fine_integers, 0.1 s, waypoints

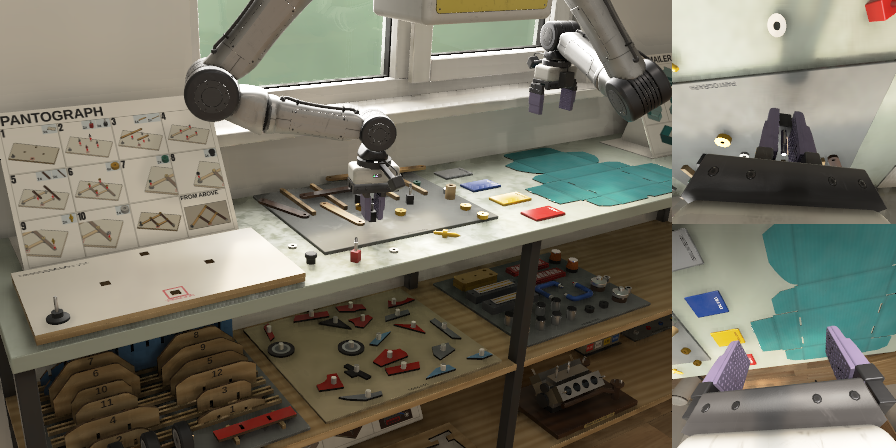R 165 -447 189, 0 0 -100, 0 -100 0, 94. L 46 154 53, -1 0 -100, 30 95 0, 15. Base. Camera -1130 929 600, 80 -47 -38, -50 -87 2
16481,-44728,18948,-31402,-30,43,9400,4615,15438,5314,-4718,-31005,29,1477,0,0,0

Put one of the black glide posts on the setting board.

16496,-44702,18912,-31410,-3,-9,9400,5581,20928,6446,-5075,-30952,-10,0,22,20,3
